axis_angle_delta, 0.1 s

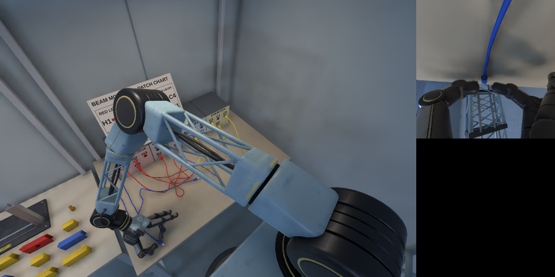R 448 249 24, -53 -36 -77, 39 -91 16, 24, tips 0 -25 158, 30 125 156, 0 22 160, -30 125 157. Camera 142 217 952, 51 -42 -75, -64 -77 0

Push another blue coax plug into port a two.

position: -0.1 -0.2 -1.4; rotation: 0.02 0.19 0.98 0.4; gripper: 2.4; thumb: 0.0 0.0 0.0; middle: 0.0 0.0 0.0; ring: 0.0 0.0 0.0
